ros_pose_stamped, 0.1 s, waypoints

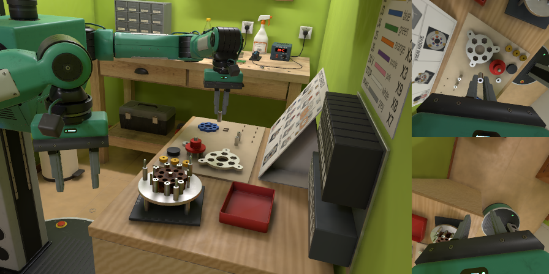R 460 -431 182, 0 0 -100, -88 -48 0, 46. L 621 89 164, 0 0 -100, -96 -28 0, 13. Camera 766 -878 503, -17 90 -41, 98 21 6
right_pose: {position: {x: 0.4604, y: -0.4313, z: 0.1824}, orientation: {x: -0.860, y: 0.510, z: 0.000, w: 0.000}}
right_gripper: {position: 0.0460}
left_pose: {position: {x: 0.6211, y: 0.0887, z: 0.1635}, orientation: {x: 0.799, y: -0.601, z: 0.000, w: 0.002}}
left_gripper: {position: 0.0129}

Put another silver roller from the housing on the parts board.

right_pose: {position: {x: 0.4603, y: -0.4314, z: 0.1824}, orientation: {x: -0.860, y: 0.510, z: 0.002, w: 0.001}}
left_pose: {position: {x: 0.6408, y: 0.1465, z: 0.1600}, orientation: {x: 0.811, y: -0.585, z: 0.002, w: -0.001}}
left_gripper: {position: 0.0107}
